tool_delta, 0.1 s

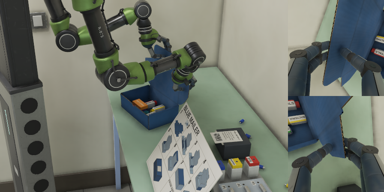R 182 855 1626, 22 77 59, 87 -43 25, 10, tips 0 -15 146, 12 12 147, -12 13 147. L 95 756 1773, 63 73 26, -56 66 -50, 15, tips 0 16 145, 12 -17 146, -12 -16 146. Base. Camera 1043, 0 48 87, 100 0 0

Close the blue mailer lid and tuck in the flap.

R500500500500500500490t500505500i500494500m500494500 L499519488508501507491t500495500i500504500m500505500
